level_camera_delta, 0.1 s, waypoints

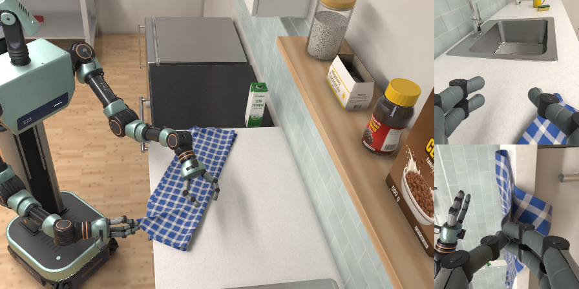R -180 1264 914, 97 7 25, -7 100 -2, 0, tips 0 -6 146, 12 4 146, -12 4 148. L 61 1144 949, 44 40 -81, -90 17 -40, 50, tips 0 34 145, 12 -33 146, -12 -33 146. Camera 2194, 6 68 73, 100 -9 0

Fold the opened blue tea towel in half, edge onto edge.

R500499500500500501500t500519490i500487493m500483491 L461532489506513499486t500491500i500509500m500509500
